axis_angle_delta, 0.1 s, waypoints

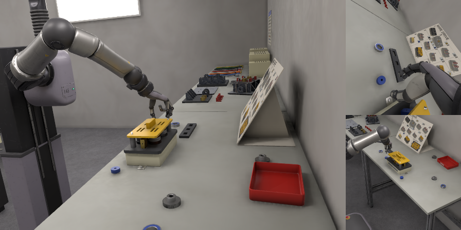R 495 34 91, 0 0 -100, 81 59 0, 41, tips 12 12 105, 20 66 105, 5 66 106, -8 34 54. Base. Camera 845 -1004 380, -27 93 -25, 96 26 -8

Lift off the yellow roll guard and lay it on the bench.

position: 0.9 -8.0 4.4; rotation: -0.02 0.02 -1.00 17.8; gripper: 4.2; thumb: 0.0 -0.1 0.0; index: 0.0 0.0 0.0; middle: 0.0 0.1 0.0; ring: 0.0 0.0 0.1
base: 0.0 0.0 0.0
